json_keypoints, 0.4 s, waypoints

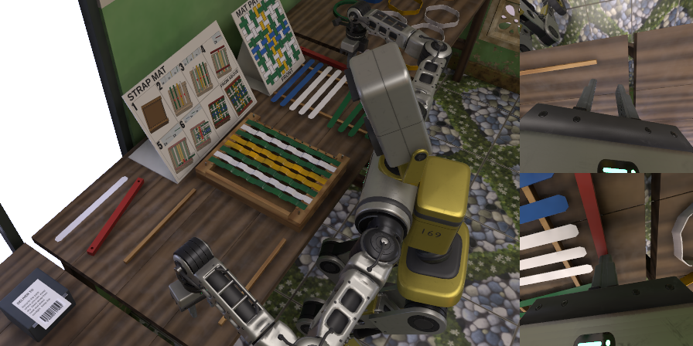R 271 -641 28, 0 0 -100, -26 -96 0, 0. L 383 413 105, 0 -1 -100, 60 80 -1, 36. Base. Camera 83 900 1206, 21 -62 -76, -95 -32 0
{"right": {"points": [270.7, -641.5, 147.9, 273.9, -631.7, 27.9, 268.6, -651.0, 27.8]}, "left": {"points": [382.4, 414.1, 225.4, 399.4, 435.3, 105.2, 366.2, 390.7, 105.5]}, "base": [0.0, 0.0, 0.000]}

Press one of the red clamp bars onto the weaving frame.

{"right": {"points": [274.3, -642.0, 159.9, 281.3, -618.3, 39.9, 268.1, -666.5, 40.0]}, "left": {"points": [383.2, 412.4, 226.3, 400.1, 433.8, 106.2, 366.9, 389.3, 106.4]}}
